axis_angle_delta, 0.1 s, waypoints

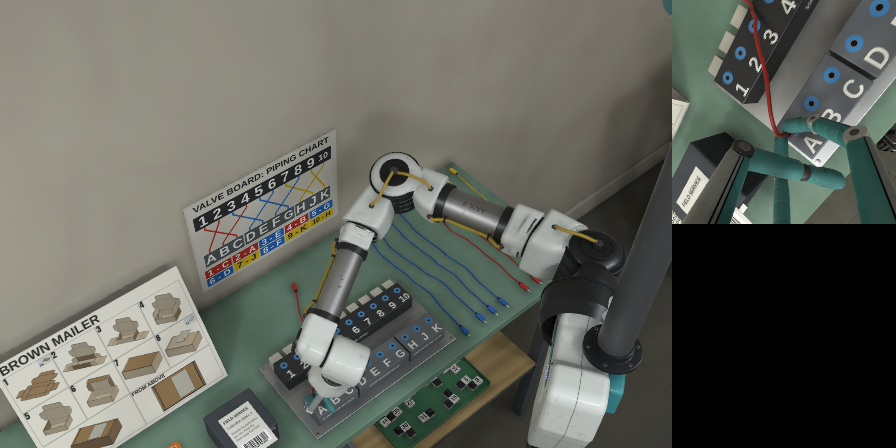R 501 -29 80, 34 -20 -92, -79 47 -39, 34, tips 0 53 154, 7 1 199, -10 2 199. Base. Camera 153 752 1565, 23 -63 -74, -95 -32 -2

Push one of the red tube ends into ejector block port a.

position: 0.0 -0.1 0.2; rotation: 1.00 -0.03 0.07 0.5; gripper: 4.0; thumb: 0.0 0.1 -0.1; index: -0.6 1.0 0.0; middle: 0.5 1.3 0.1
base: 0.0 -0.1 0.0
